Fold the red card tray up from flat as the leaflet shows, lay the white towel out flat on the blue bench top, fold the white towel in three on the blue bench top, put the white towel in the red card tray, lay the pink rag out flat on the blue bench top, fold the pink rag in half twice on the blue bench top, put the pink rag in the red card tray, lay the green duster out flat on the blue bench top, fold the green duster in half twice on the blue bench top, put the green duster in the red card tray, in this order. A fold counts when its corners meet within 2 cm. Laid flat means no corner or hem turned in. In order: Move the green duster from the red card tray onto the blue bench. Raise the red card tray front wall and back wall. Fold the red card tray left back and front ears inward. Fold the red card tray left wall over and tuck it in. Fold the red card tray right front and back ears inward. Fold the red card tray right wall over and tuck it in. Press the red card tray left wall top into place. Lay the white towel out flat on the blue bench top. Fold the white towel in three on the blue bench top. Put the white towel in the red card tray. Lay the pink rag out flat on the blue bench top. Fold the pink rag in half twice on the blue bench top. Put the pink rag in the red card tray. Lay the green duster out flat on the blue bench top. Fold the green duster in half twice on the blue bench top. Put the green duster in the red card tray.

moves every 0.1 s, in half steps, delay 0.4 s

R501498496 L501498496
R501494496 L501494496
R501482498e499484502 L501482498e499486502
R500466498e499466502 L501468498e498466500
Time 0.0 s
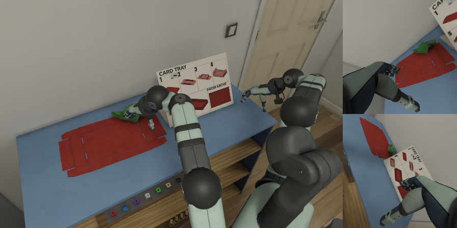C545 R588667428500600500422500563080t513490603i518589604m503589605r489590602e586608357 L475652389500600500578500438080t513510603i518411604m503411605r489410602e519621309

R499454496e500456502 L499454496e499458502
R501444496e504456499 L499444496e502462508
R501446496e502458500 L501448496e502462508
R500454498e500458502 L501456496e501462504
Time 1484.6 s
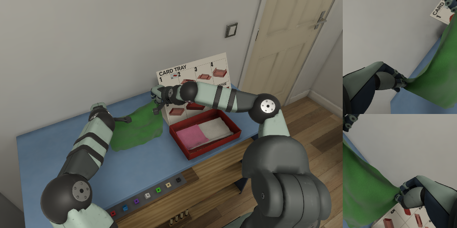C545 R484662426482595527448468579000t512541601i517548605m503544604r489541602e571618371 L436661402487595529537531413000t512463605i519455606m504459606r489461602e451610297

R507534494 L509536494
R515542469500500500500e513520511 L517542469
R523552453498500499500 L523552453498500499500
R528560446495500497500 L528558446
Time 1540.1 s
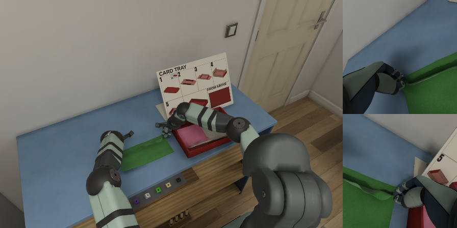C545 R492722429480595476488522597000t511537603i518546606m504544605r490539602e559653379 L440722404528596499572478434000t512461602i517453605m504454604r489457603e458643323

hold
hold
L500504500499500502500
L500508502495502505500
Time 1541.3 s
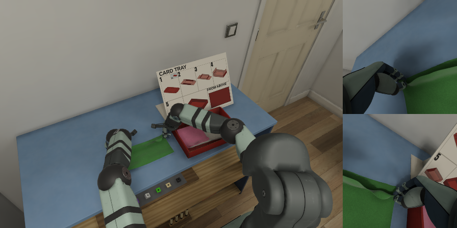C545 R492722429483596479494520598000t511537603i518546606m504544605r490539602e556652378 L438723406520598497575483436005t512468604i517451605m504450605r489450603e463646326

L494496500508500506500t500503500i500496500m500496500r500496500
L496496499508500508500t500501500i500499500m500499500r500499500
L496496501508500508500t500505500i500496500m500496500r500496500
L498496500506500509500t500507500i500493500m500493500r500493500
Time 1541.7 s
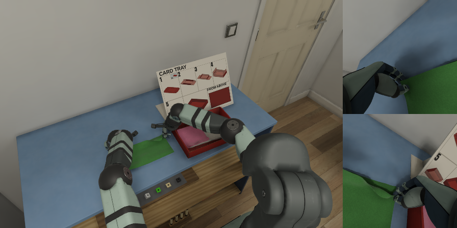C545 R492722429483596479494520598000t511537603i518546606m504544605r490539602e556652378 L437724407514599502576491436014t513474604i517447605m504447605r489447603e463646326

Lt500509500i500491500m500491500r500491500
L501498498
hold
hold
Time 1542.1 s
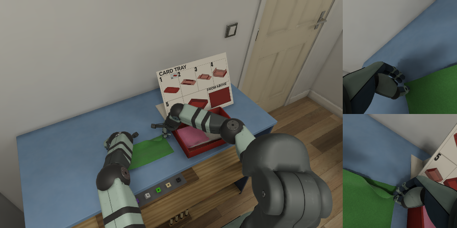C545 R492722429483596479494520598000t511537603i518546606m504544605r490539602e556652378 L436723409507599507576499435022t513478604i517443605m504443605r489443603e463645325

hold
hold
R500500500501498498500
R499502502503496495500t502502500i500496499m500500499r500502500
R499504502505494495500t502495500i500501499m500504500r500507500
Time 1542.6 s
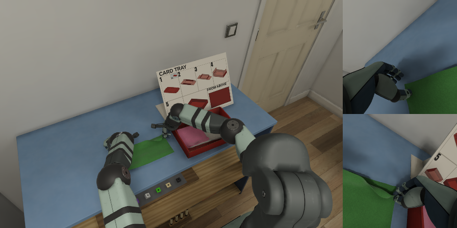C545 R492722429483596479494520598000t511537603i518546606m504544605r490539602e556652378 L436723409507600507576499435035t512484604i517437605m504437605r489436603e463645325

R501504504507494494500t502495502i500501500m500503501r500507500
R501502504509488494500t502491501i500505499m500506501r500509500
R497500503513484493500t501494501i500503500m500502501r500505500
R496500501513482493500t500494500i500505500m500505500r500507500
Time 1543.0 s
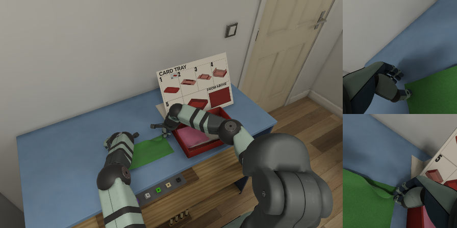C545 R492723430486597480492519598000t511537603i518546606m503545604r490541602e553653377 L436723409507600507576499435035t512484604i517437605m504437605r489436603e463645325

R494500500513480493500t500499500i500501500m500501500r500502500e498510499
R495500503513480495500t500497500i500504500m500504500r500505500 Le498512500
R495502503513482495500t500499500i500501500m500501500r500501500
R493498504515482494500t500495500i500505500m500505500r500505500
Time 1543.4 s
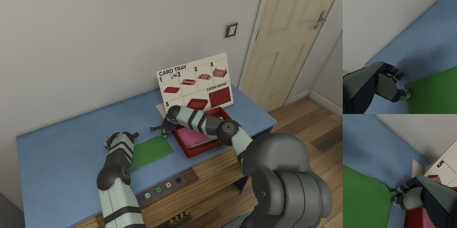C545 R491724432493599487482512598008t513529605i518550605m503549605r490549602e552653376 L436723409507600507576499435035t512484604i517437605m504437605r489436603e463645325

R492496502514482497500t500493500i500507500m500507500r500507500
R498498500508490498500t500490500i500510500m500510500r500510500
Rt500492500i500508500m500508500r500508500
hold
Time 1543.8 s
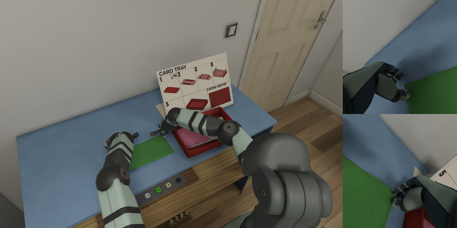C545 R489724434499600497468503595013t513526604i518553605m503552605r490553602e553653377 L436723409507600507576499435035t512484604i517437605m504437605r489436603e462645325

Rt500497500
Rm500501500
hold
R501498496502498500500t500501500m500499500r500499500 L503496495500502502500t500499500i500501500m500501500r500501500
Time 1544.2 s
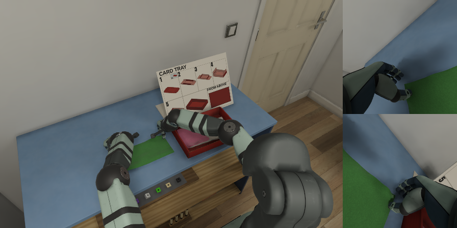C545 R489724434500600500464500593033t512517605i518562605m503562605r489563602e554653377 L436723409507600507576499435035t512484604i517437605m504437605r489436603e462645325

R500490492504494501500t500501500m500499500 L506490492500508508500
R499482486509488504500t500502500i500499500 L512484489500514516500t500498500i500502500m500502500r500502500
R498480484510486506500t500504500m500499500r500499500 L516480488501516518500t500496500
R499482482510486506500t501509499i500496500m500498500r500498500 L517482487501518518500t501492498i500504499m500502499
R496490474515482509500t500501500i500498500 L517490487506520515500t500498500i500501500m500501500
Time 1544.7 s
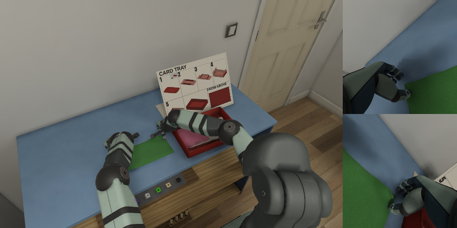C545 R488723434500600501462499592034t512516605i518563605m503562605r489563602e555652378 L436722408504600507575501433034t512484604i517437605m504437605r489437603e462644325

R494496468517476512500t500505499i500497500m500498500r500498500 L519500487511520512500t500501500i500501500m500501500r500501500
R493498465516472513500t500497500i500499500 L521502486513522509500t500499500i500501500
R493498465516472513500t500499500m500499500r500499500 L523502486514522507500t500501500i500501500m500501500r500502500
R493498465517472512500m500499500r500499500 L523500484514522507500t500498500
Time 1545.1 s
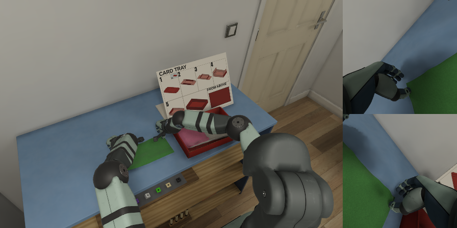C545 R487720430494599510451488587026t513522604i518560605m503561605r490561602e563650380 L439719406492599509564512424026t513478603i517440605m504439605r489438603e462637323

R496498468516474513500 L522500482514522507500t500494499i500503499m500502499
R499498480508484508500 L522500482515522509500t500500501i501500500m500501500
L521502484512518507500t500495500i500503500m500502500
L512502491507512504500t500504501i500499501m500500501
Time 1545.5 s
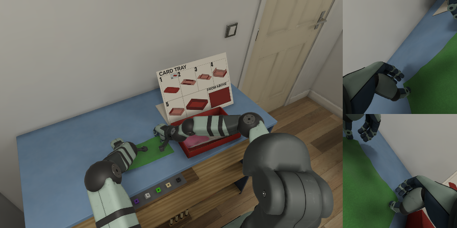C545 R485720423482596521436473572026t513520604i518559605m503559605r490560602e573649383 L444720404488597521549524416026t513479604i517441605m504440605r489440603e458632320

R500500498
hold
hold
hold
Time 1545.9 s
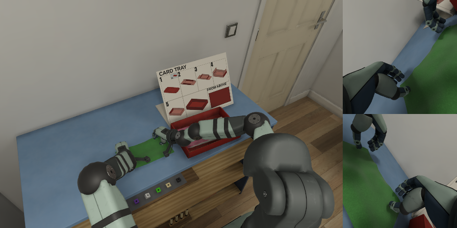C545 R485720421477595523432468566026t513520604i518559605m503559605r490559602e576650383 L448720402486594531536534413021t513476604i518443605m504442605r489440603e456631318

L501498498
R500498498 L502498500
R498498500 L500498500
hold
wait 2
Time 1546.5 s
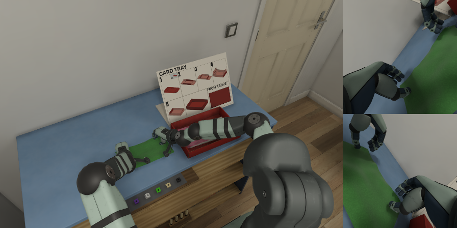C545 R485720421477595522433468566026t513520604i518559605m503559605r490559602e576650383 L448720402487594531536534413026t513480605i517441605m504441606r489440603e456631318

hold
hold
R501498498
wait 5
R501510498 L502512500
R501522496 L502522500
R501522498 L500520498
R501514498 L500510498
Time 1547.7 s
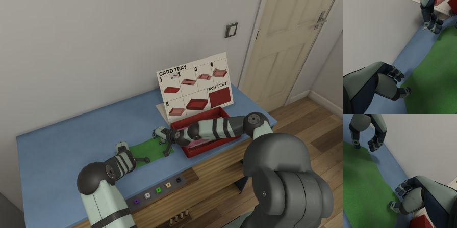C545 R484720421477595522433468566026t513520604i518559605m503559605r490559602e576650383 L448720402487594531536534413026t513480605i517441605m504441606r489440603e456631318

R503510497 L501508498
R503508497 L503508495
R498504500502494500500 L506504490500502500500
R493502504504490499500 L508504483500504500500t500501500
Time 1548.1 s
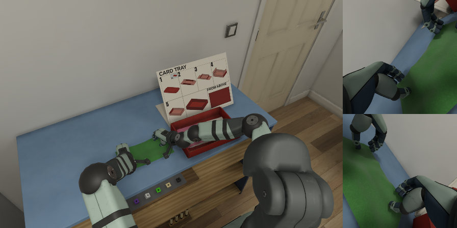C545 R485724422477595522433468567026t513520604i518559605m503559605r490559602e575652383 L448724402487594531536534413026t513480605i517441605m504441606r489440603e456634319

R491502506503488497500t500499501 L510502481500504500500
R491502506501486498500t500498501 L511502479500504500500t500504501
R491502504503486497500 L511502479500504500500
R490502502503488497500 L512502481500506500500t500505501
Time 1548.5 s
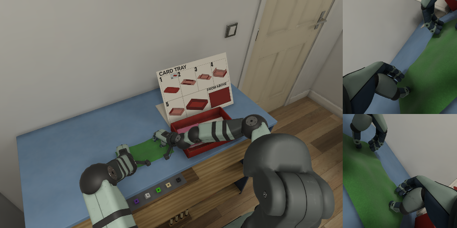C545 R484725422477595523431467564025t513521604i518559605m503559605r490559602e575653383 L449725401487594531535534413024t513478604i517441605m504441606r489440603e456634319

R490502502502488500500 L514502482t500505501
R491502504502486500500t500498500 L514502482500504498500t500506501
R493504504503486497500 L514502482498506500500
R490504502503488497500 L514502480498506500500t500507501
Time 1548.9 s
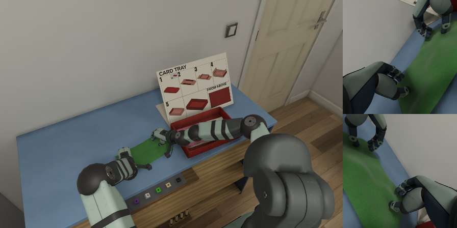C545 R482725423476594523424467557026t513521605i518559605m503559605r490559602e573652383 L451725397488594532532534412024t513478604i517441605m504441606r489440603e455632317

R488504503504488499500 L516502482500506500500
R488504501504486499500 L516504483
R490504500504488499500t500498500 L516504483500504500500t500506500e493502498
R490506500502488500500e489516499 L516504483500506498500
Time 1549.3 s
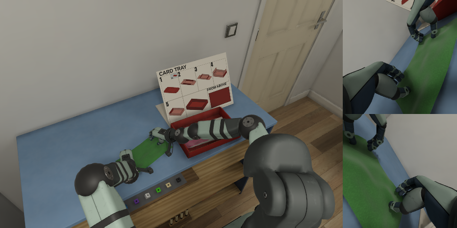C545 R480725424475594522419468548026t513520604i518559605m503559605r490559602e572653383 L454725394489594532529534410024t513478604i517441605m504441606r489440603e455630316

R487506499501486498500 L516504482
R487504499503486497500 L516504482498504500500
R485504500504488499500 L517504485498506500500t501506501
R485504498504488499500t501499501 L516502488500506500500
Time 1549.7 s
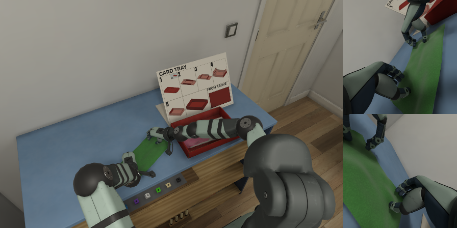C545 R478725425474594522414467540027t512520604i518559605m503559605r490559602e570654383 L457725391490594533526534410026t512480604i517441605m504441606r489440603e454629315

R486504495504488499500 L517504487500504500500
R488504495502488500500 L517504487500504500500
hold
R498504499 L505504495
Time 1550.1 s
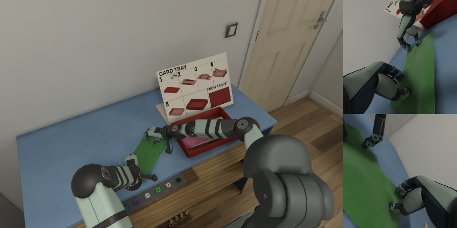C545 R475725425473594521411468531027t512519604i518559605m503559605r490559602e567655382 L460725388492594533523534409026t512480604i517441605m504441606r489440603e454628315

R500504498500498500500t502499500
Lt502506501
hold
R499504496
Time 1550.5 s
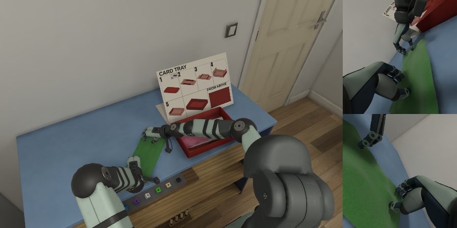C545 R473725425472594521409468524026t512520605i518559605m503559605r490559602e566655382 L463725387492594533521534408026t512480604i517441605m504441606r489440603e455627315

R495504495502496500500 L509506494500502500500
R490504494502490500500 L514506490500504500500
R488502495502488500500 L518506489500506500500
R486502493504486499500t501498501 L518506489
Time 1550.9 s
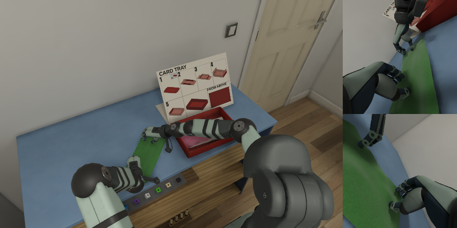C545 R472725425472594521408467523026t513520604i518559605m503559605r490559602e566656382 L463725387492594533521534408027t512480604i517441605m504441606r489440603e455627315

R485502491504486499500 L520506491498504499500
R485502491502488500500 L520506491498506499500
R485504491502488501500 L520506491500506500500
R485504489504486501500 L520506491500506500500
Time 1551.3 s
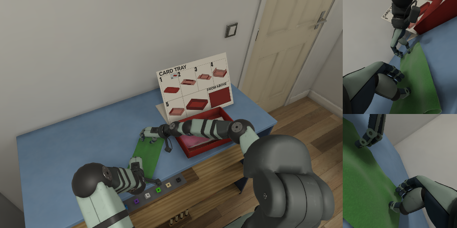C545 R470725424471593521407468515027t513520604i518559605m503559605r490559602e563657381 L466725385493594534518534408026t512480604i517441605m504441606r489440603e455627315

R486506487504486499500t502500500 L523506492
R487506489502488500500 L523506494500504500500
R487508489502488500500 L521506495500506500500
R486508487502486500500 L519506493500506500500
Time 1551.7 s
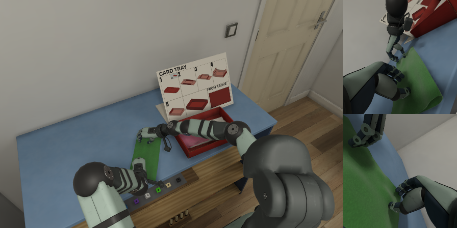C545 R466724423469593520406467505027t512519605i518559605m503559605r490559602e560658380 L470725384494594533514534407026t512480604i517441605m504441606r489440603e456626315

R486508485502486501500t502499500 L519506493500504500500
R486506485502488501500 L519506495500504498500t502507502
R488506486502488500500 L520506497500506498500
R486506485502486500500 L522506497498506500500
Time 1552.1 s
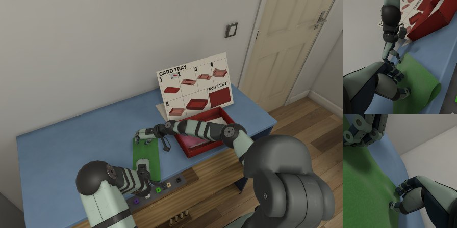C545 R464725421467593519405468495026t512520605i518559605m503559605r490559602e557660378 L474725383495594534511534407026t512480604i517441605m504441606r489440603e458626316

R485506483502486501500 L519508495498506500500
R488506484502488501500t503499500 L520508497
R490506484502488501500 L520508497500504500500t503507500
R492504484502488501500t503498500 L520508497500506500500t504507500
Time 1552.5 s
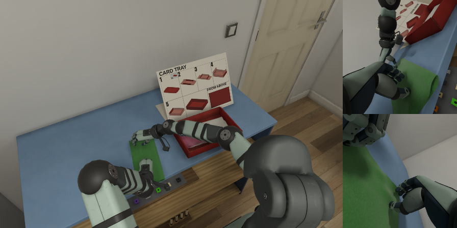C545 R460725419465592518406468485026t512520604i518559605m503559605r490559602e553662377 L478724383497594534508534406026t512480605i517441605m504441606r489440603e459625316

R495504489502492500500 L516508498
hold
hold
hold
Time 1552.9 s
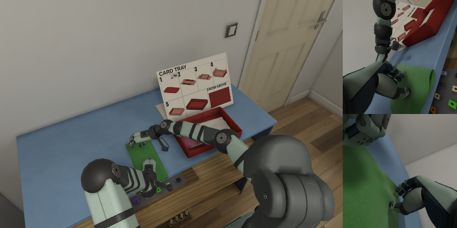C545 R458725416463591517409467476026t513520604i518559605m503559605r490559602e551664376 L482725383498594534505534406026t512480605i517441605m504441606r489440603e460626317

R508490492 L498496490
R517478487498502500500m500501500r500501500 L492488484t504508501i500498500m500499500r500499500
R529470483495514503500 L487484472504500499500t502507500
R541470473489524505500t498499500i500501500m500502500r500502500e566452525 L484486461508500500500t499501500i500498500m500498500r500498500
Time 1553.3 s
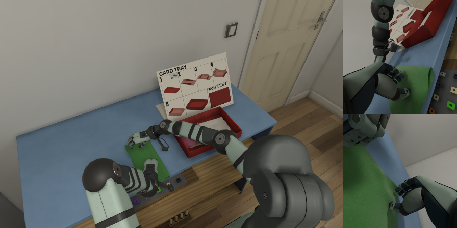C545 R458725416463591517409468475027t513520604i518559605m503559605r490559602e550664375 L482725383498594534504534406026t512480604i517441605m504441606r489440603e461626317

R551472466486528503500r500501500 L482492453508502500500t497497500i500498500m500498500
R555478464486530503500t498499500i500502500m500502500r500502500 L482496451508502500500t497497500i500497500m500497500r500497500
R554482460486530503500m500501500r500501500 L482502451508502500500
R553488456488530503500t500499500i500502500m500501500r500501500e564482509 L484510454508502500500t499499500i500499500r500499500
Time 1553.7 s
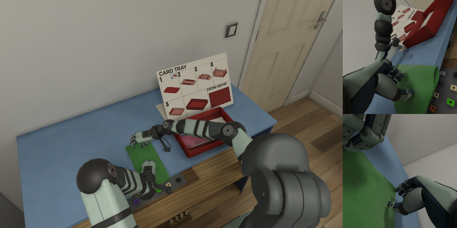C545 R463720412463592516407465485028t515518604i518559605m503560605r490560602e561654380 L479722378498593536504536407035t516488605i518440605m504440606r489439603e458623314

R552496452491528504500t500499500r500501500 L488518462510502500500t500501500i500498500m500497500r500498500
R553506448494526508500t500498500i500502500m500501500 L490522469512500499500
R552512446496524507500i500501500m500501500r500501500 L493516481508500500500
R552512444496524507500t500498500i500501500m500502500r500501500
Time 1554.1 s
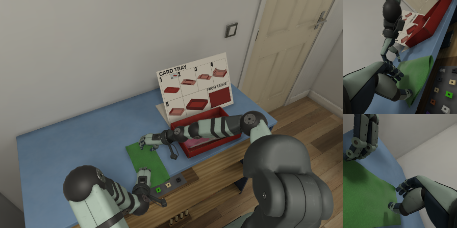C545 R475716404464592516408463510031t513518604i518561605m503562605r490562602e576646383 L476723368499591541503541409035t513485605i518437605m504437606r489437603e450626311

R552514444496526507500m500501500r500501500
R552516446496526507500i500501500m500501500r500502500
R551520448498524507500t500499500m500501500e527538501
R546522451498522507500t500498500i500502500m500502500r500502500
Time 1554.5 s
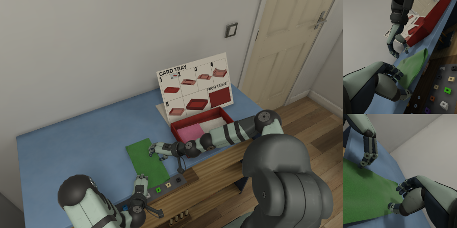C545 R486718393463591519414458529034t513516604i518563605m503563605r489563602e587647383 L474726364499589546503546411038t513486605i518435605m504435606r489435603e445636311

R536524456500514506500
R526524463501506504500m500501500
R515516476
hold
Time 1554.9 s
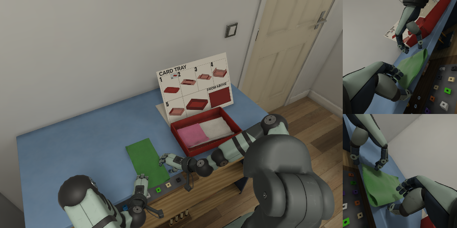C545 R497722382462589524424455546036t513515604i518564605m503564605r489565602e593654384 L474726364499589546502546411038t513486605i518435605m504435606r489435603e445636311

hold
hold
hold
hold
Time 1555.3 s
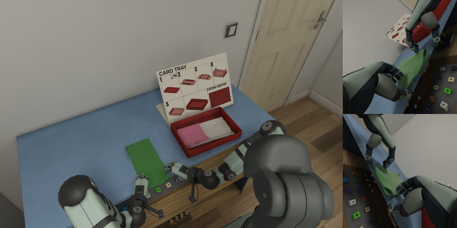C545 R501725377461589525426453548039t513514604i518565605m503565605r489565602e594660384 L474726364499589546502546411038t513486605i518435605m504435606r489435603e445636311

hold
L499500496
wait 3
R498508492503498505500 L509506496506500500500
R500516490507500511500t500502500i500499500m500498500r500498500 L513514493513500501500t500498500i500502500m500503500r500502500
R500516492507500513500m500499500r500497500 L508516492515500500500
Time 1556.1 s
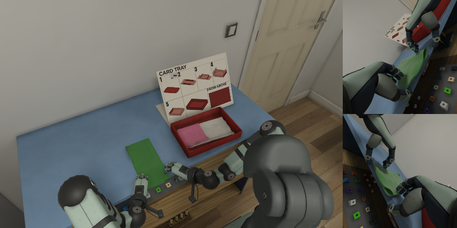C545 R501725377461588525426453548039t513514604i518565605m503565605r489565602e594660384 L474726364499589546502546411038t513486605i518435605m504435606r489435603e445636311

R501514496507500511500t500507500i500496500m500498500r500495500 L502514491513500501500t500496500r500502500
R500508498506500507500t500502500i500498500m500497500r500498500 L499510494508500500500t500497499r500503500e481552488
R500506500t500504500i500495500m500495500r500496500 L500504498504500501500t500493498i500503499m500502499r500505500
R498504500t500499500i499500500m500499500r500496500 L500502498t500498500i500502500r500502500e488512486
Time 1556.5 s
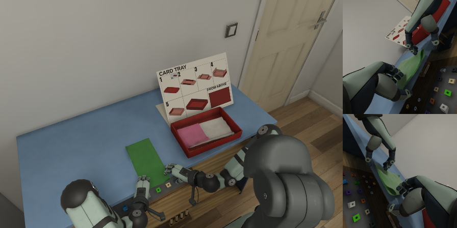C545 R500728376456585528428447546037t513515604i518564605m503564605r489564602e592668383 L476728363499585552502552415035t513485605i518437605m504437606r489436603e443648313

R498506500t500505500i500497500m500499500r500496500 L502504500t500497500i500505500m500506500r500504500
R496500501t500500501i500499500m500498500r500499500 L502500501m500505500e489502488
R496498501t500503500i500496500m500495500r500497500 L502500501t500496500i500505500r500505500
R496498501t500504500i500496500m500495500 L502502500t500499500i500501500m500501500e489502488
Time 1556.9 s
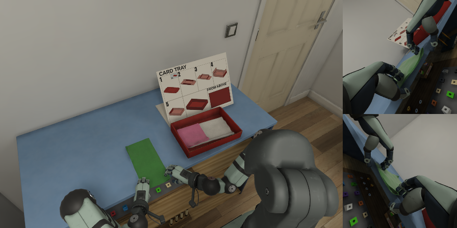C545 R500729376453583530430444544029t513518604i518561605m503560605r489559602e590671383 L475730363498583555502555417028t513479604i518439605m504438605r489440603e439655311

Ri500496500m500495500 L502502500t500494498i500503499m500502499r500504500
R500500498t500504499i500499500m500499500r500497500 L502502500t499500500i500502500m500501500r500501500
Rt500509498i500496499m500497499r500496500 Li500501500m500502500
Rt500501500i500498500m500498500r500499500 Lt500496499i500503499m500501500r500501500
